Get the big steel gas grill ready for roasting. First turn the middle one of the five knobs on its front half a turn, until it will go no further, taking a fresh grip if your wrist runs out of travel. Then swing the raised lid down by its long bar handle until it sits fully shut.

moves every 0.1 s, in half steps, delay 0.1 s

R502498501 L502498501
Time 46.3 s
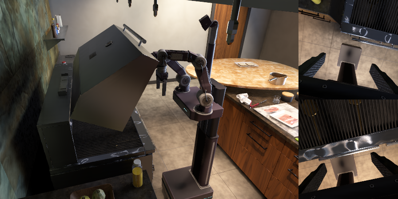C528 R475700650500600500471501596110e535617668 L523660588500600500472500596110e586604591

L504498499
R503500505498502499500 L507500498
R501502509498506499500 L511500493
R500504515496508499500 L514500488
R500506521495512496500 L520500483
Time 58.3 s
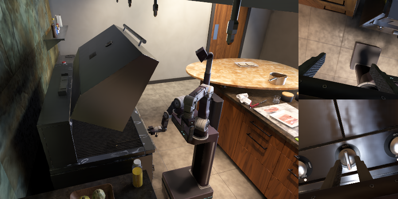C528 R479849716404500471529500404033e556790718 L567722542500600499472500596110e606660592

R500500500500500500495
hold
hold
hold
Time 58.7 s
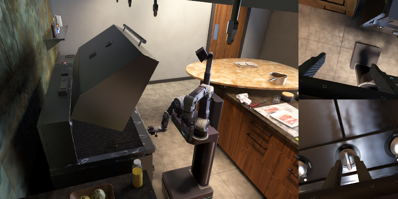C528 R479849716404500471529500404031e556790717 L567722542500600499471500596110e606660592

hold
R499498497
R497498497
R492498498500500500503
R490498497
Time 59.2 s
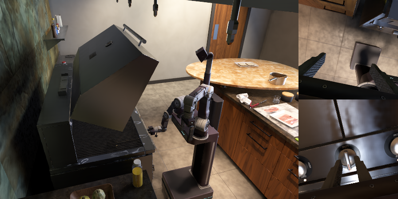C528 R478849716404500471529500404031e556790717 L567722542500600499472500596110e606660592

R489498496500500500496
R489498496
R489500496500502500500
R489500496
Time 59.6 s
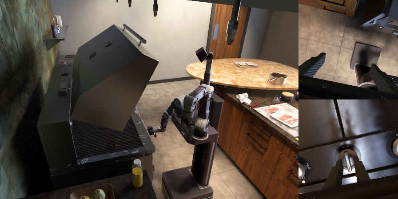C528 R476849716404500472528500404027e555790716 L567722542500600499472500596110e606660592

R491498495
R492498498
hold
hold
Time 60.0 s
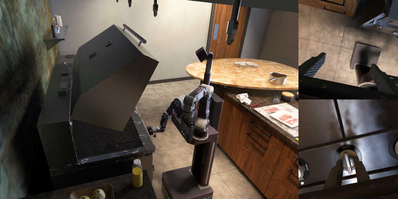C528 R474849715404500472528500404027e554790715 L567722542500600499472500596110e606660592

hold
R501500498500500500493
hold
hold
R498498499500500500493
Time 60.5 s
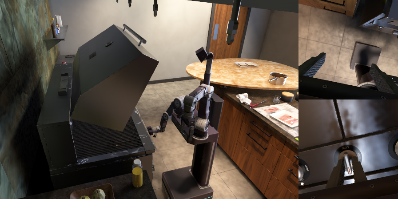C528 R474849715404500472528500404020e554791715 L567722542500600499472500596110e606660592

hold
R500498500502500501495
hold
R503498499500500500500
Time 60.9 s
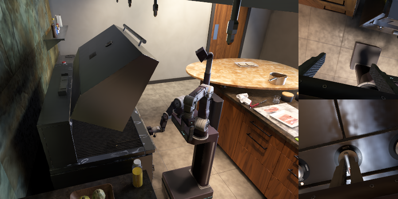C528 R474849715404500472528501404011e554790715 L567722542500600499472500596110e606660592

hold
R501498498500500500496
R501498498500500500504
hold
